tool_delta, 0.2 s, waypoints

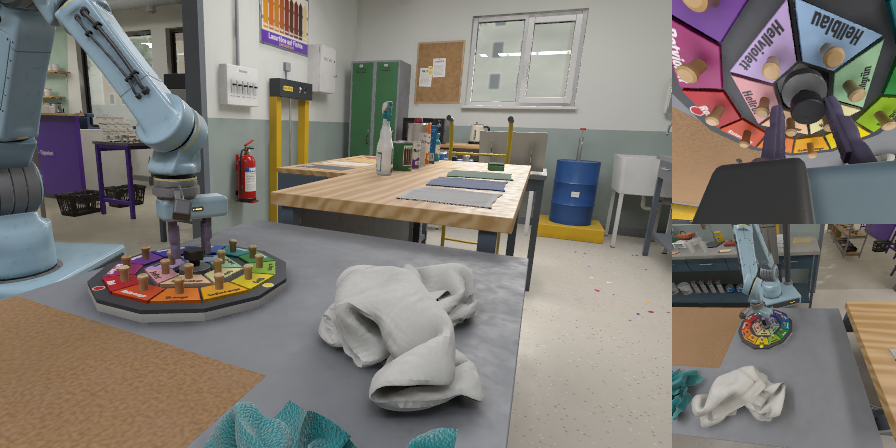R -248 208 669, 0 100 0, 80 0 60, 38. Base. Camera 268, 1 23 97, 100 -3 0

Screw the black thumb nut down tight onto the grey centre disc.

R501506501500500500495 B500500500
